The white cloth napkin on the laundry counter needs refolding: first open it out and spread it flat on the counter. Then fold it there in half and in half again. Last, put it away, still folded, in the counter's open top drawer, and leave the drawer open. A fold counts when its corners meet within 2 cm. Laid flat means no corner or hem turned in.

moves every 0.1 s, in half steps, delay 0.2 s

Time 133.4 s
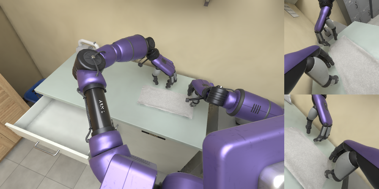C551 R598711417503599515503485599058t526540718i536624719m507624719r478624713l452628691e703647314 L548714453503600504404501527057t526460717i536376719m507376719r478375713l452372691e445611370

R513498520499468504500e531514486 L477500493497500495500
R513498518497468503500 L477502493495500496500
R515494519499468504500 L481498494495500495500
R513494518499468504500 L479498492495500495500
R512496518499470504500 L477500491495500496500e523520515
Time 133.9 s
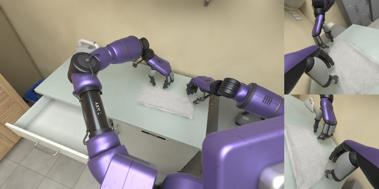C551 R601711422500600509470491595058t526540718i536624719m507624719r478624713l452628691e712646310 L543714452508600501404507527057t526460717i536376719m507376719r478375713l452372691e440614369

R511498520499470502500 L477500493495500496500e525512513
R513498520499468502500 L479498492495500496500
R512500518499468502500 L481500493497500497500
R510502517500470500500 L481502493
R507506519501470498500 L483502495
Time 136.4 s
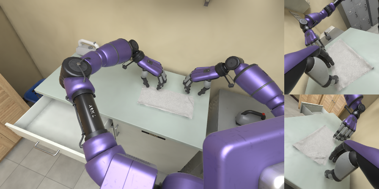C551 R609716438504600504405502530058t526540718i536624719m507624719r478624713l452628691e686648319 L531716449513599496405514527057t526460717i536376719m507376719r478375713l452372691e431618365

hold
hold
R501498496
R513502489e487502502 L499502498e537510525
R536510477e518508495 L501506498e540510526
R540512476e523516494 L501506498500500500500e537514525
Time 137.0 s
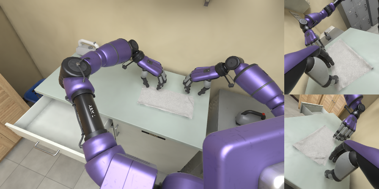C551 R609715438504600504405502530058t526540718i536624719m507624719r478624713l452628691e687648319 L531716449513599496405514527057t526460717i536376719m507376719r478375713l452372691e431617365

R525514486 L501506498e535516523
R504512495 L497508497e535514523
R497508497 L496508499
L499502498
R503500497 L499500496
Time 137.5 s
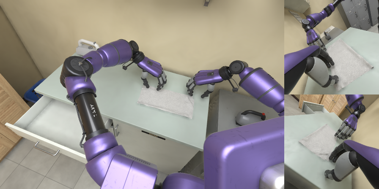C551 R615719434503600505405502530058t526540718i536624719m507624719r478624713l452628691e696649316 L531718449513599496405514527057t526460717i536376719m507376719r478375713l452372691e432617366

L495502496
L488500497
L487500496
Ri501500500 L487500496t501502501
L488500497
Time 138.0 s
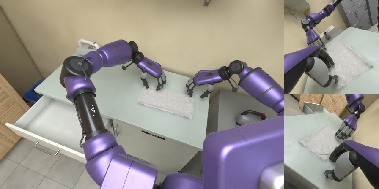C551 R615720434503600504405502530058t526540718i536623719m507624719r478624713l452628691e695649317 L530719449513599496405514527056t526458717i536376719m507376719r478375713l452372691e432617365

Lt501503501
Lt501504501
Lt501505501
hold
L495502496t500505501
L487502494
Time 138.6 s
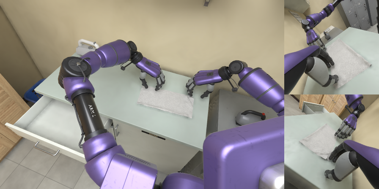C551 R615720434503600504405502530058t526540718i537624719m507624719r478624713l452628691e695649317 L528719449513599496405514527055t526458718i536376719m507376719r478375713l452372691e431617365

Ri499500500 L483502495t500505501
L485502496t500505500
L487502496
L487502496
L488502497t501505501
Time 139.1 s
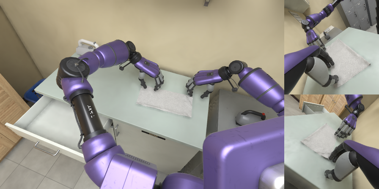C551 R615720434503600504405502530058t526540718i536624719m507624719r478624713l452628691e695649317 L526719448513599497405514527056t526459718i536376719m507376719r478375713l452372691e429617364

hold
Ri500499501
hold
hold
R499476496t500498500i500503500m500502500r500503500l500503500 L496482499t501507501i500498500m500498500r500498500l500498500
R496452493 L499464498t501508501
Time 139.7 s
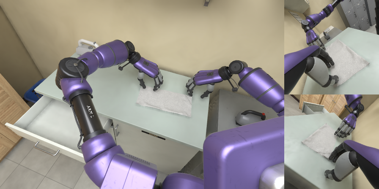C551 R615720434503600504405502530058t526540718i536623720m507624719r478624713l452628691e695649317 L525719448513599496405514527057t526460718i536376719m507376719r478375713l452372691e428617364

R481440480500500500500 L511452497500500500500t500502500m500498500
R462450460i500500499 L524456495501500502500t499497499
R445472445498500501500e496496499 L540472497500500506500t499496499
R434486433 L548484499500500506500
R429488430497498503500 L551486498502500507500
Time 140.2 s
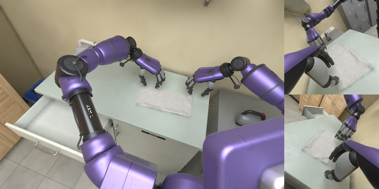C551 R609709429503600504405502531062t526538718i536626719m507626719r478627713l452630691e698645316 L528710448512599497404513527064t526464718i536375720m507374719r478373713l452370691e429614363

R429486428495498505500 L549482495503500505500t500499500e566488529
R427484427e486508504 L552480494503500503500e563492528
R426488431495498505500e481506507 L551484496503500505500e558506529
R418492445497498503500 L545492496503500505500e552520529
R412496460499496504500 L541496495503500503500e550522529
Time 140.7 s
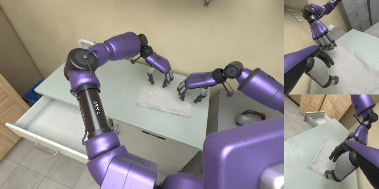C551 R590706411502600502405501531062t526538718i537626719m507626719r478627713l452630691e702643314 L542706448506600497404507527062t526463718i536374720m507374719r478373713l452370691e439607366

R403498474501496502500 L537498494504500501500
R401500482504496501500 L533500493
R406500486506496500500e426508520 L531498492502500501500
R414500488e434510514 L527500493
R424500489506498502500e443514511 L524500495502500501500
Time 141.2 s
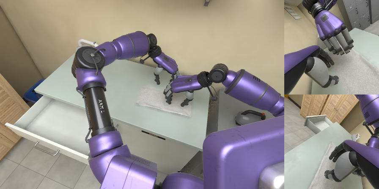C551 R565706403501600503404500529062t526538718i537626719m507626719r478627713l452630691e691641318 L552706447502600499404503527062t526462718i536374720m507374719r478373713l452370691e446607369

R438500491507498504500e456516508 L520500495e538524521
R464500494 L510500495502500501500e530528519
hold
L501496498
hold
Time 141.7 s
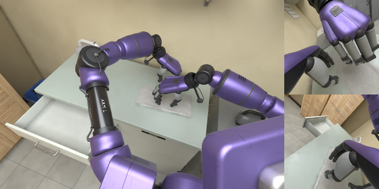C551 R549707402502600506404500527062t526538718i537626719m507626719r478627713l452630691e678639321 L557707446500600500404501527062t526462718i536374720m507374719r478373713l452370691e450606371

Rt501500500i500501500
R499498498t527511500i501519501m500509502r500501500
Rt570543487i504558494m500540506r499521502l498507499
Rt587579460i507592476m500597492r496553500l490531494
Rt559602433i508595455m501619463r493601474l484554483
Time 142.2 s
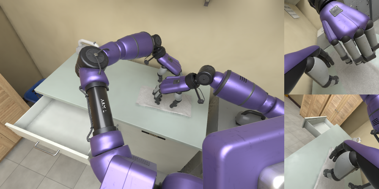C551 R550707402500600507404498527065t544544719i537639720m507632721r478629713l452631691e679640321 L557707446501600500404501527062t526462718i536374720m507374719r478373713l452370691e449607370

Rt499603423i505556464m501589456r493595460l483565467
Rt479564450i503526476r496561462l489548468
Rt481525482i501506494m500507493r499513489l498515489
Rt492500504i502496505m500487512r500494506l500502498
Rt493486519i503483517m500404539r502457528l502483513
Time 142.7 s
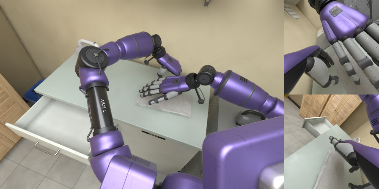C551 R550707402499600507404498527051t604679630i546747674m507765682r470749676l431709656e679640321 L557707446501600500404501527062t526462718i536374720m507374719r478373713l452370691e449607370

Rt482474527i504462530m501326497r508366520l511422524
Rt468467526i503458528m502336422r512331449l525367483
Rt466475515i501469518m503414400r510382394l525387432
Rt476484508i500482508m501483441l523452417
Rt490495499l507495455
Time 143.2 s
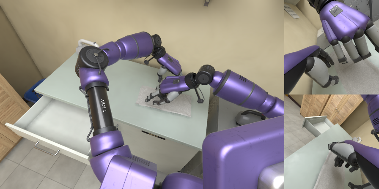C551 R550707402501600507404500527000t573648662i551704707m510573652r481576666l446585664e678639321 L557707446501600500404501527062t526462718i536374720m507374719r478373713l452370691e449607370

Rt498496501m500501490r500501493l499501486
Rm500502492l500500496 Lt501500500i500499500
Rt500497501 Lt527490501i501482501m500491502r500498500
Rt499499500 Lt571454486i504439494m500461506r499479503l498493500
Rl501500499 Lt587419459i508399468m500403492r497447501l491470496
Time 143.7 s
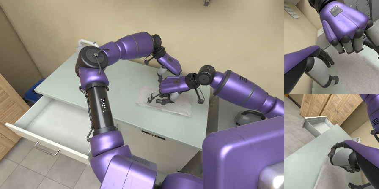C551 R550707402500600507404498527000t558637666i551692712m509570612r483566603l461566596e679640321 L557707446501600500404501527062t528462718i537373720m507374719r478373713l452370691e449607370

Lt558396432i508408456m500380463r493399474l485448485
Lt497400426i506443461m501411456r493404459l484438470
Lt475437452r496447470l490455471
Lt484477483i501492491m501493493r499483485l496479483
Lt496500503i501504504m500515514l498491491
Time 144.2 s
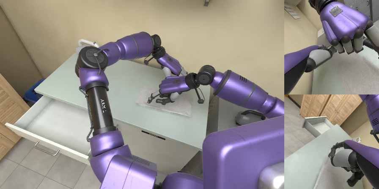C551 R550707402500600507404498527000t557637665i551692712m510570612r483566603l462566595e679640321 L557706446502600499404502527059t613332639i546254675m507239686r470259684l434305668e449607370

Lt494515518i503516515m500588540r502543526l500512508
Lt481526527i504539532m501669502r508637522l511578526
Lt465534526i503544531m502665417r512673452l526635486
Lt465525516m501592398r510617401l526616434
Lt478512506i500517508m501519439r504536410l525551418
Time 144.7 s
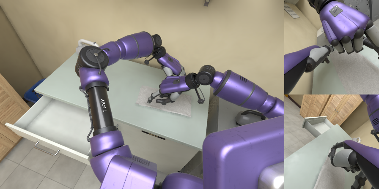C551 R550707402500600507404498527000t557637665i551692712m510570612r483566603l462566595e679640321 L557706446500600500404500527000t588342657i550280698m508382708r475359709l437348682e449606370

Lt492504499i499509504m500501486l507506454
L499500496498500499500t498504500m500498491l499500485
R504498495 Lt500505501m500498492l500500497
R522500488500504500500 Lt499503501l501499498
R546500478500510500500
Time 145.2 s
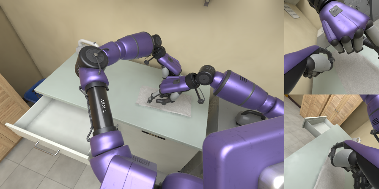C551 R550707402500600507404498527000t557637665i551692712m510570612r483566603l462566595e679640321 L557707446501600500404501527000t558362665i550308712m509430615r483434603l461435597e449607370

R569500470499514502500e573510484
R581500465497514503500e586508477
R588500463495516503500
R590504461493516502500
R592504462491516502500e583514465
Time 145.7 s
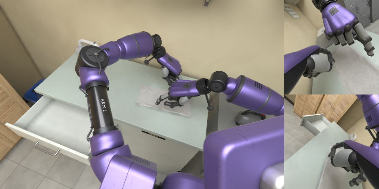C551 R565707395499600508408496538000t557637665i551692712m510570612r483566603l462566595e696638316 L557706446501600499404501527000t557363665i550308713m509430612r483434603l462434595e449606370

R592504462492516500500
R592502462492516500500
R592504462492516500500e567510461
R591506472492518498500 L501500498500498500500
R587508486492518498500 L501504498500496500500
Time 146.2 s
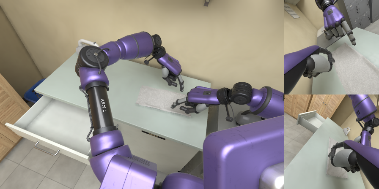C551 R590708385496600506416493553000t557637665i551692712m510570612r483566603l462566595e723638304 L557706446501600499404501527000t557363665i550308713m509430612r483434603l462434595e449606371

R580506512492518498500 L504504499501490498500
R573510537494520498500e516508486 L509510498501486498500
R566514559497520497500 L511518499501484496500
R559516569499520498500 L513520498501484496500
R550520566499516498500 L514524494501484496500
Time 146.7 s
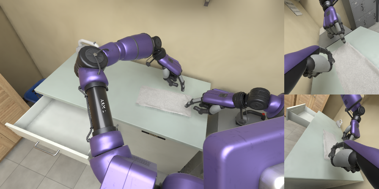C551 R611711387495600504427493568000t557637665i551692712m510570612r483566603l462565595e739638292 L559709446501600499402502519000t557363665i550308713m509430612r483434603l462434595e448606370

R538518563501512498500 L519522493501484496500
R523516557e478520519 L519522491501486496500
R515516550504504499500e473518523 L520524489503488497500
R507514541 L518522488503490497500
R505510533 L513514491501492496500
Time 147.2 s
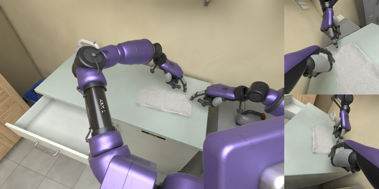C551 R623716404495600502435496575000t557637665i551692712m510570612r483566603l462565595e738641293 L564715445504600499400504504000t557363666i550308713m509430612r483434603l462434595e446606369

R501504517 L507504491
L502500494
hold
hold
R501508498 L509506498
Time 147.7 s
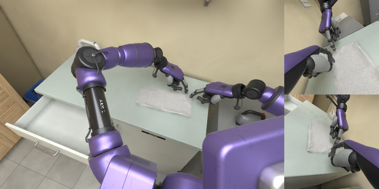C551 R624718410496600503435495576000t557637665i551692712m510570612r483566603l462566595e734643296 L567719444505600500400505499000t557363666i550308713m509430612r483434603l462434595e446607369

R502516499 L517514499
R502520499 L513518498
R500516500 L502514499
R497512497 L496510499
R497508497 L497508497
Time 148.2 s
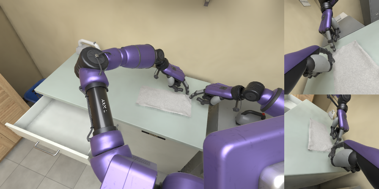C551 R625722411496600504435494576000t557637665i551692712m510570612r483566603l462566595e735645295 L570722444505600499400505500000t557363666i550308713m509430612r483434603l462434595e448608371

R501506498 L499506498
hold
hold
hold
hold
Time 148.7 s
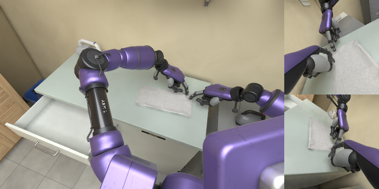C551 R624724411496600504435494576000t557637665i551692712m510570612r483566603l462566595e735647295 L569724444506600499400506499000t557363666i550308712m509430612r483434603l462434595e448610371

hold
Li501500500
hold
L500498500
hold
L499498498
hold
L499500498
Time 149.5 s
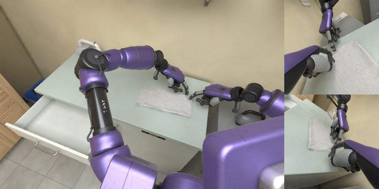C551 R624724411496600504435494576000t557637665i551692712m510570612r483566603l462566595e735646295 L569724444506600499400506499000t557363666i551308712m509430612r483434603l462434595e448610371

L499502498i499500500
R499498498 L499504498
hold
hold
Li500501500
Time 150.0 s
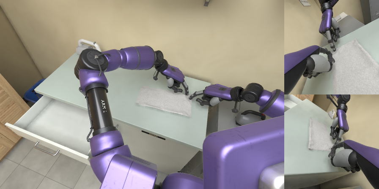C551 R624724411496600504435494576000t557637665i551692712m510570612r483566603l462566595e735646295 L569724444506600499400506499000t557363666i550307712m509430612r483434603l462434595e448610371

hold
Li500502500
hold
R500498500
R501498502
R501498504
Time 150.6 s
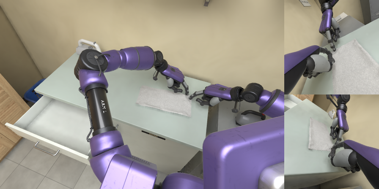C551 R624724411496600504435494576000t557637665i551692712m510570612r483566603l462566595e735646295 L569725444506600499400506499000t557363666i551307711m509430612r483434603l462434595e447611371

R500498506 Li499502501
R500498506 Li499502502
R502498507
R503498505
Li500502501
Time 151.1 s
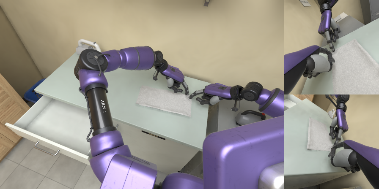C551 R625724413496600504435494576000t557637665i551692712m510570612r483566603l462566595e734647296 L569724444507600499400507499000t557363666i550307712m509430612r483434603l462434595e447611371

hold
hold
R499496498 L499492498i500502500
R499490498 L499484498
R500480492 L494474498
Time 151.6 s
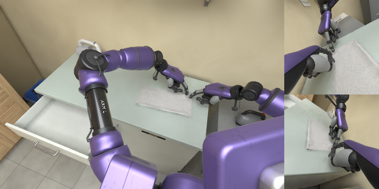C551 R625724413496600504435494576000t557637665i551692712m510570612r483566603l462566595e734647296 L569724444507600499400507499000t557363666i550308713m509430612r483434603l462434595e447611371

R503470482e495492505 L488470497501500502500i500498499
R510468465 L477468493
R511470453 L471470492
R509484463 L479482494
hold
